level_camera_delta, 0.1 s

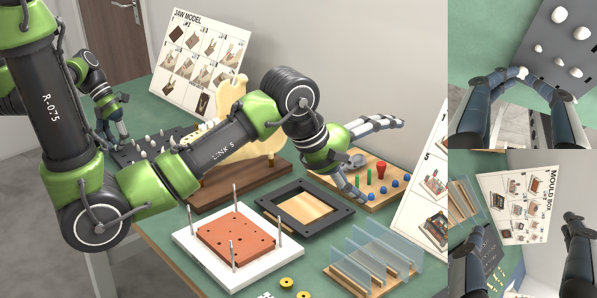R 216 548 883, 81 48 34, 41 -87 27, 126, tips 0 -75 146, 12 74 147, -12 74 147. L -380 767 1433, 0 100 0, 81 0 -59, 11, tips 0 12 146, 12 -14 145, -12 -18 146. Base. Camera 809, -5 49 87, 100 10 0

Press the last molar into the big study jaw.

R500500500t500500500i500500500m500500500 L502485500500500500489t500495498i500508497m500500500 B500500500
